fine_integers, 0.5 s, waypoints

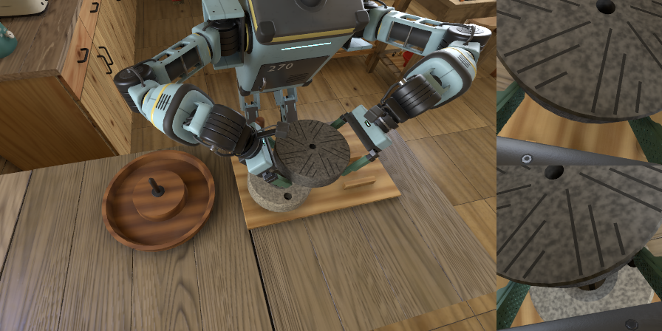R 534 -211 139, 2 64 -77, 100 -5 -1, 110. L 538 -60 138, 1 -65 -76, -100 -1 0, 110. Base. Camera 828 -388 634, -52 17 -84, 26 96 3
53391,-21087,13884,-18658,-17684,-6672,11000,53842,-5988,13834,18227,-17999,6696,11000,0,0,0

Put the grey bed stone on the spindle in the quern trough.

53255,-19957,14801,-18557,-17658,-7006,11000,53391,-6843,14786,17927,-17780,7034,11000,-301,-2058,-3
